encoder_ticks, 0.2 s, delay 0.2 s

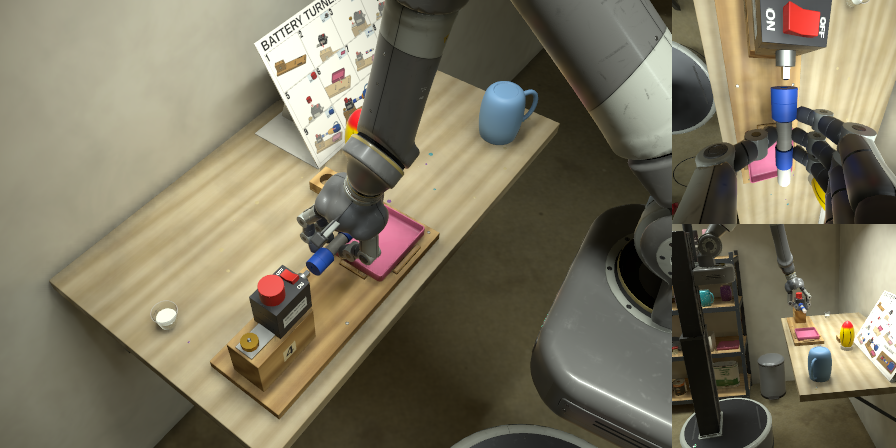R joints 0 39 -2 130 6 -8 5, 532 -27 156, 30 -4 -95, 94 -16 31, 15, tips 0 -20 173, 30 22 177, 0 19 177, -30 22 177. Torso joints 985. Base. Camera 139 567 1056, 35 -53 -77, -85 -52 -3
2052,2490,2025,3527,2121,1962,2105,15,0,-20,173,30,22,177,0,19,177,-30,22,177,985,0,0,2048

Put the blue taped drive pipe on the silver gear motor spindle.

2036,2492,2020,3523,2128,1966,2108,0,0,-1,166,30,9,173,0,11,174,-30,10,173,985,0,0,2048
